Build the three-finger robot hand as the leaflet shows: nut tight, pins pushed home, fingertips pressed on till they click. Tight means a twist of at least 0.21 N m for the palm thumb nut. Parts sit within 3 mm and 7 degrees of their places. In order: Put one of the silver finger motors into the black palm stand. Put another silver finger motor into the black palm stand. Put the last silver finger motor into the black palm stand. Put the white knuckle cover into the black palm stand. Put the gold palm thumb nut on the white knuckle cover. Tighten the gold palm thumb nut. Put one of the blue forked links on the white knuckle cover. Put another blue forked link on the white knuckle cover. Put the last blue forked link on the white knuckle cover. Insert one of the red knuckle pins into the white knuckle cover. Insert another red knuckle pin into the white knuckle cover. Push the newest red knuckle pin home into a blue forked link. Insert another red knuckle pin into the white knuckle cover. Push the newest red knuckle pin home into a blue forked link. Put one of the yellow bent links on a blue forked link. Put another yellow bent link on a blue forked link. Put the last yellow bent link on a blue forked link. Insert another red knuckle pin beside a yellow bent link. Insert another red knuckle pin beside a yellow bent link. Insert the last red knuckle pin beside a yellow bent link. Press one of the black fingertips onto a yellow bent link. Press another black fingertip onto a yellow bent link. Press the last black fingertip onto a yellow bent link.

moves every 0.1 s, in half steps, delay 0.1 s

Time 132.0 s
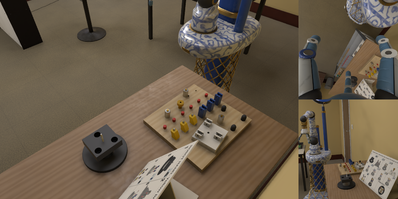C545 R509604518500600500561500421142t500418647i571541647m429541647e581534556

hold
R500494500
R500480500e500482500
R500466500e500464500
R500460500e500456500
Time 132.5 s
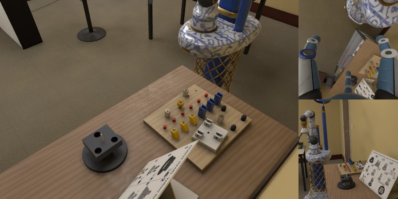C545 R509601518500600500561500421142t500418647i571541647m429541647e581533556

R500468500e500464500
R500484500e500480500
hold
R500498500
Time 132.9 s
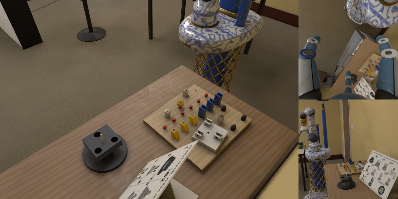C545 R509596518500600500561500421142t500418647i571541647m429541647e581526556

hold
hold
hold
B500498503
B500494510
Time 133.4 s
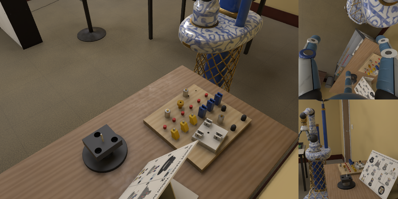C545 R509596518500600500561500421142t500418647i571541647m429541647e581526556

B500489519
B501485528
B501480537
B502475545
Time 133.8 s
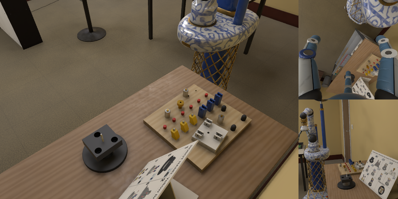C545 R509595517500600500566500425142t500418647i571541647m429541647e578526559

B502471552
B502468559
B503464565
B503461570
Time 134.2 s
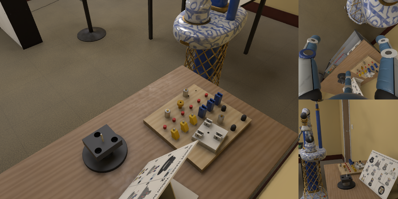C545 R508596514500600500578500437142t500418647i571541647m429541647e570526566

B503459575
B504457578
B505455581
B505455582
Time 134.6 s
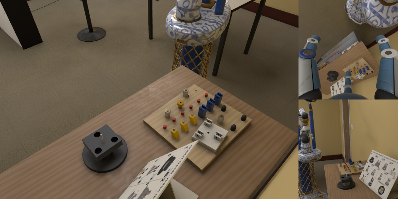C545 R507595510500600500590500456142t500418647i571541647m429541647e557526575

B504455582
B504455583
B504455581
B504456578
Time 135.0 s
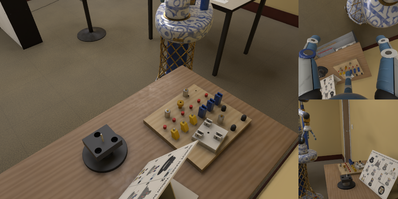C545 R508595505500600500598500480142t500418647i571541647m429541647e540526580

B504458575
B503461571
B503464566
B503467560
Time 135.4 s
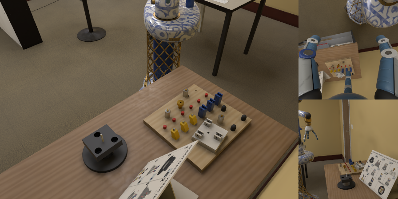C545 R509596501500600500600500502142t500418647i571541647m429541647e524526582

B502471553
B501475546
B501479538
B501483530
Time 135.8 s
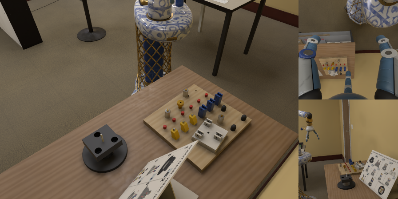C545 R511595499500600500599500517142t500418647i571541647m429541647e512526580

B501489521
B500494512
B500497505
B502495503
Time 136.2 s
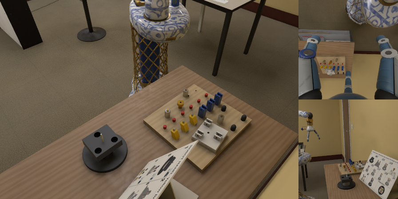C545 R512596498500600500597500522142t500418647i571541647m429541647e508526579

B506489505
B509482508
B512476512
B515470516
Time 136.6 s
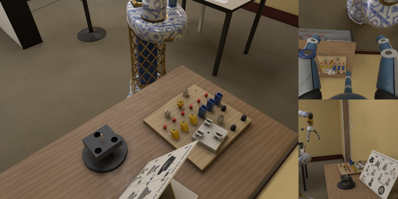C545 R508596494500600500597500524142t500418647i571541647m429541647e504526576

B519464519
B522459522
B524454525
B526449527
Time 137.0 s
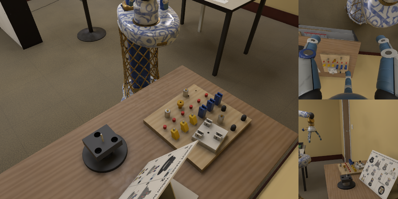C545 R500596482500600500595500530142t500418647i571541647m429541647e491526565

B529445529
B531442530
B532440532
B533438533
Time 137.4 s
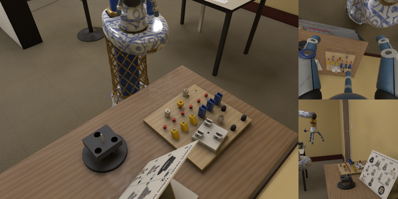C545 R489596464500600500592500539142t500418647i571541647m429541647e474526546

B534437533
B535436534
B534436535
B533437534
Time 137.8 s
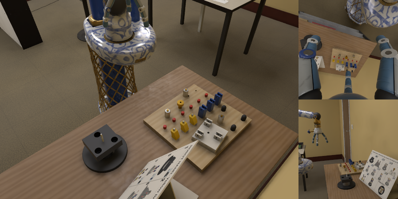C545 R479596442500600500588500548142t500418647i571541647m429541647e455526522

B533438532
B532441531
B530443530
B528447528
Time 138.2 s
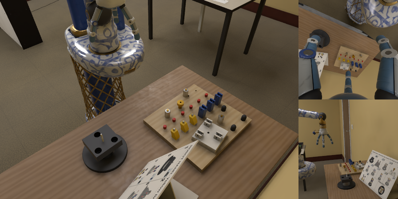C545 R471596420500600500583500556142t500418647i571541647m429541647e439526497

B525451526
B523456524
B520461521
B518466518
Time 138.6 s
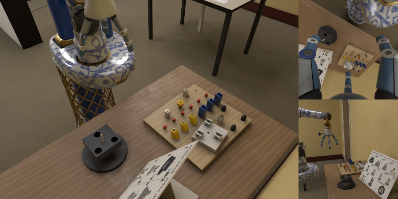C545 R466596403500600500578500562142t500418647i571541647m429541647e428526476

B514472514
B511478511
B508485508
B504492504
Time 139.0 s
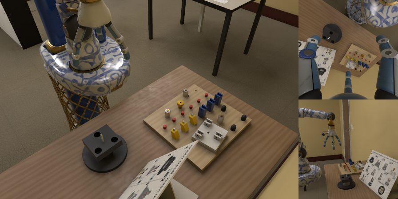C545 R464596393500600500576500565142t500418647i571541647m429541647e423526464

hold
hold
hold
hold
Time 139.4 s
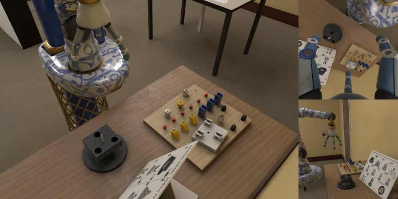C545 R464595392500600500575500566142t500418647i571541647m429541647e422526462

hold
hold
R502500499
R504502500500502500500t500503500i498499500m502499500
R510502502500506500500t500508500i493496500m507496500
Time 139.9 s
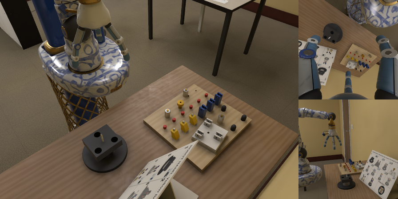C545 R464596392500600500576500566142t500418647i571541647m429541647e422526462

R517502503500512500500t500512500i490494500m510494500
R528502502500518500500t500511500i491495500m509495500
R539504503500524500500t500508500i491495500m509495500
R551510504500530500500t500506500i491495500m509495500
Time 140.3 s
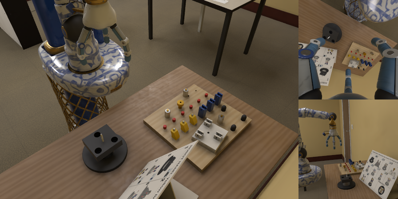C545 R469596393500600500582500557123t500431647i560535647m440535647e423526460

R561514505500536500500t500505500i491495500m509495500
R570520505500542500500t500505500i491495500m509495500
R575526507499546498500t500506500i491495500m509495500
R574532505499546498500t500507500i491494500m509494500
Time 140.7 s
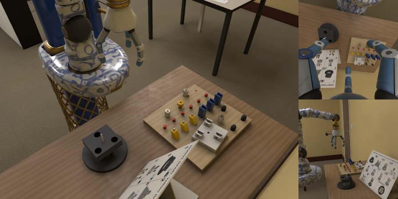C545 R482600394499600500595501531103t500438647i550529647m450529647e429525455

R571538507499544498500t500508500i490494500m510494500
R568546506499540498500t500508500i490494500m510494500
R563550506499538498500t500508500i490494500m510494500
R556556505499536498500t500508500i489494500m511494500
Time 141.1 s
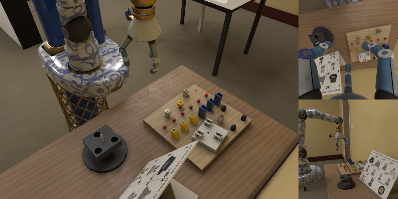C545 R498609396499600500600501500079t500447647i539522647m461522647e437526448

R551562504499532498500t500509500i489494500m511494500
R547566504499528498500t500512500i489494500m511494500
R539570503499524498500t500512500i495497500m505497500
R533574504499520498500t500513499i495497499m505497499
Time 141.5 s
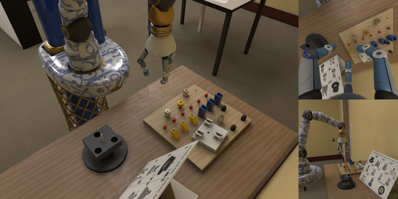C545 R509623397499600500597501476053t500459647i527516647m473515647e446529441

R528576502499518498500t500513499i496498499m504498499
R521578501499514498500t500504499i493496498m507496498
R515578499499510498500t500511496i482490492m518490492
R510574502499506498500t500503500i499500500m501500500
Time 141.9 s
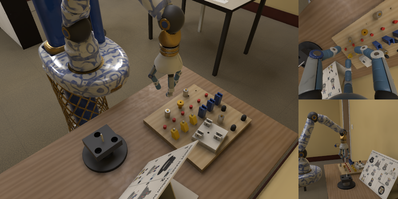C545 R514639397499600500593501464036t500471646i521512646m479512646e456533436

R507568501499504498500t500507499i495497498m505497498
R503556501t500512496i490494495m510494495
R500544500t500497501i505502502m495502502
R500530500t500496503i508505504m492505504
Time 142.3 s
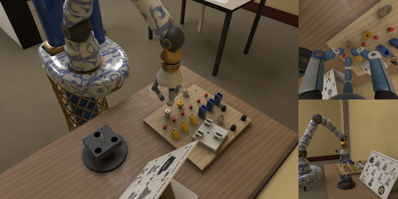C545 R516653397499600500592500462013t500482643i511506642m489506642e463538431

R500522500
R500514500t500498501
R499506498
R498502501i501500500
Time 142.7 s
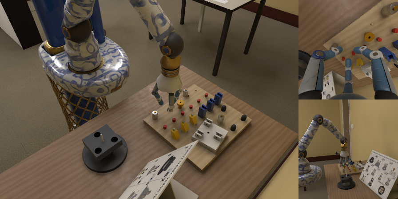C545 R516658397500600500592500462034t500475647i521513647m479513647e465539429

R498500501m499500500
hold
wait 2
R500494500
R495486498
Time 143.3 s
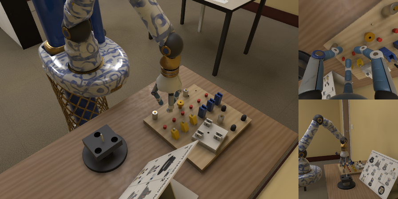C545 R516658397500600500592500462035t500475646i522513647m478513647e465539429

R470482495
R448486490
R445504489
R454524489
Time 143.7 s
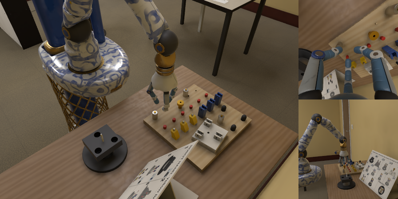C545 R510655396500600499593500462035t500475646i522513647m478513647e460537430

R474526493
R490518498
R498510501
R500504500502502499500
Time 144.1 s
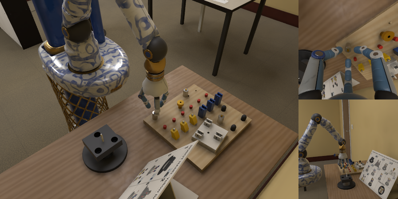C545 R504659395500600500592500462035t500475646i522513647m478513647e459537429

R500500500
R500500500500500500500
hold
hold
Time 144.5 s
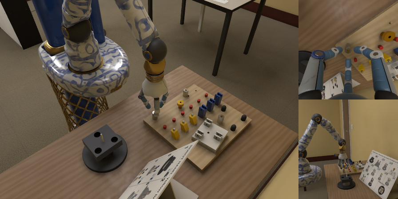C545 R504660395500600500592500461035t500475646i522513647m478513647e459537428

hold
R500504500
R500510500
R500520500
R500526500
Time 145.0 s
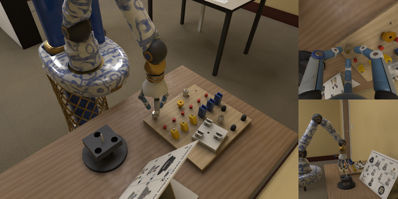C545 R504661395500600500592500461035t500475646i522513647m478513647e460538428

R502524499
R500516500
R500508500
hold
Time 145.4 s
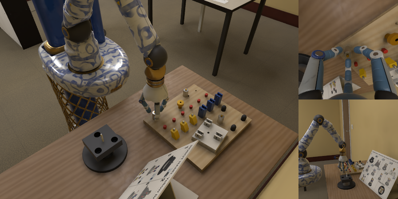C545 R504666395500600500592500461035t500475646i522513647m478513647e463540426

hold
Rt500502500i497498500m503498500
Rt500508500i493496500m508496500
Rt500505500i497498499m503498499
Rt500505498i493496497m508496497
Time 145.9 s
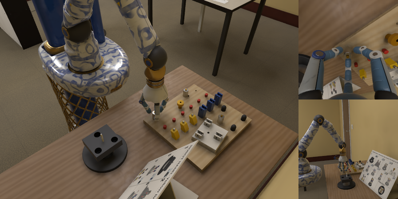C545 R504666395500600500592500461030t500477646i520511647m480511647e463540425

Rt500501500i498499500m502499500
Rt500504501i497498501m503498501
Rt500499501i501501501m499500501
Rt500505497i493496496m508495495
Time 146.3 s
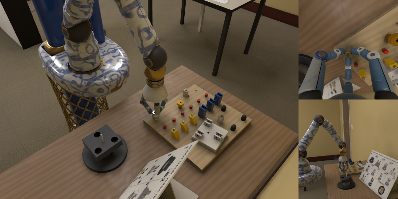C545 R504666395500600500592500461021t500481646i515509646m484509647e463540425

Rt500509494i487493492m514492491
Rt500510494i487492492m514492491
R500498500
R500494500t500509496
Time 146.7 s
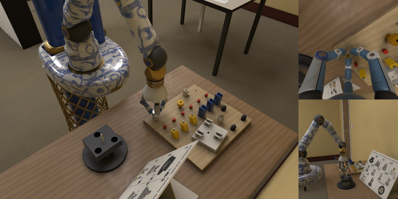C545 R504666395500600500592500461017t500483645i514508645m486508645e463540425

R500486500t500510496i487493493m513493493
R500476500
R500472500t500511495m514492492
R500476500i486493493
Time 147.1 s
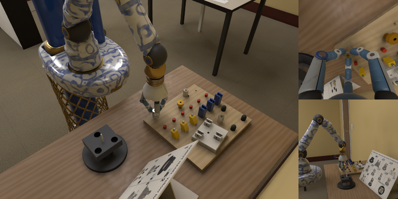C545 R504663395500600500592500461017t500483645i514508645m486508645e461539427

R500482500i486492492
Rt500511494m515491491
Rt500512494i485492492
Rm516491491
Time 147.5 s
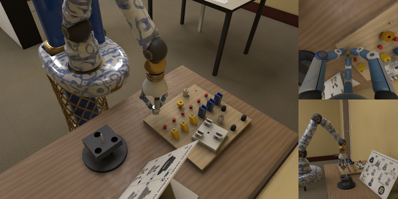C545 R504660395500600500592500462017t500483645i514508645m486508645e459537428

Rt500512494i484491491m516491490
R499498498t500513494m517490490
R499494498t500513493i484491490
R499486498m518490489
R493470495
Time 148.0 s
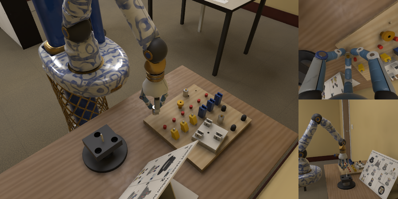C545 R504659395500600500592500462016t500483645i514508645m486508645e459537428

R482456487
R462448465
R442446446
R425452430499500503500
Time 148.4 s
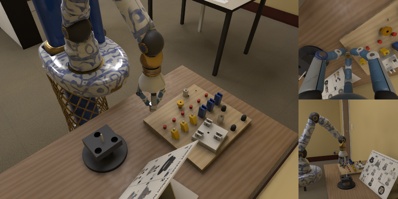C545 R500651391501600500592499462016t500483645i514508645m487508645e454534431

R417458423
R412468418
R410474418
R410482418
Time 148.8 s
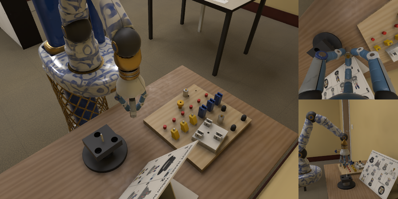C545 R483642374500600500592500462016t500483645i514508645m487508645e445532430

R410490418
R413502420
R422514429
R451532455
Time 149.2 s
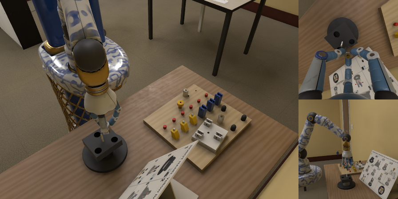C545 R463640356500600500592500462016t500483645i514508645m487508645e441534422

R479542479
R496534496
R500518500
R501506502498500501500
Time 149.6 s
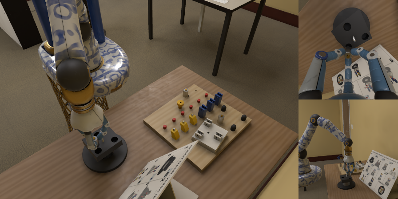C545 R457647350500600500592500462016t500483645i514508645m487508645e441538415

R501502502
hold
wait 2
R500500500t500513493i485491491
R501504497
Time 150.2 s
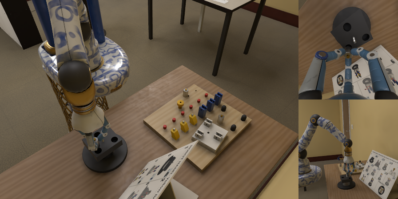C545 R457648350499600499592500462016t500483645i514508645m487508645e441538415

R501508497
R502510499501500497500
R500510500
R499510498
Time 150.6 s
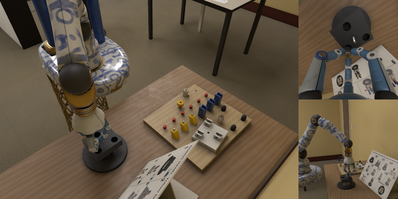C545 R457649350500600499592500462016t500483645i514508645m487508645e441538414

R502510499499500498500
R502510499
R500508500
R502508499
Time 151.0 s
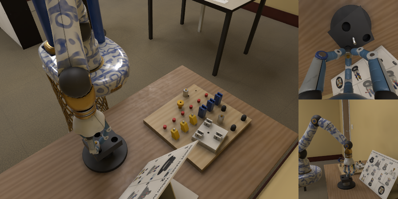C545 R457652350501600499592499462016t500483645i514508645m487508645e441539413

R502508499
R500510500
R498510501
R500510500
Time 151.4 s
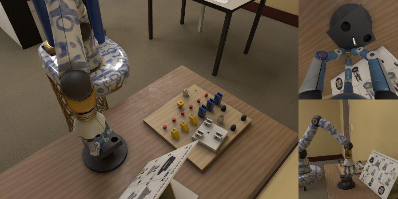C545 R457654349501600499592499462016t500483645i514508645m487508645e441540412

R500510500
R500510500
R500506500t500507497i492495496m510495495
Rt500499500i499500500m501500500
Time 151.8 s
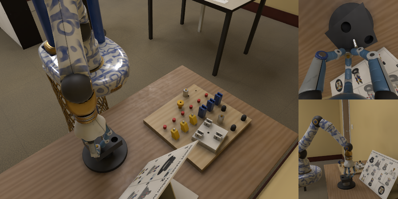C545 R457656349501600499592499462016t500483645i514508645m487508645e442541410

Ri501500500m499500500
Rt500499500i501501500m499501500
Rt500499500i501501500m499501500
hold
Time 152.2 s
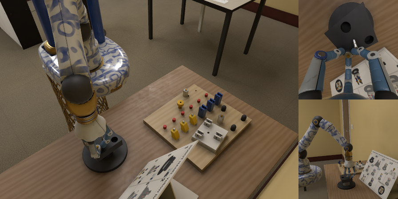C545 R457657349501600499592499462020t500481645i516509646m485509645e442541410

Ri500500499m499500499
R500500500502500499500
hold
hold
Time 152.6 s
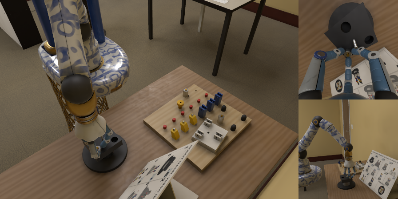C545 R457657349501600499592499462021t500481645i516509645m484510645e441541410

R501492502t500499500i503501501m498501501
R501482502t500495501i505503502m495503502
R504464503i505503502
R512446510500502500500t500496501i504503501m496502501
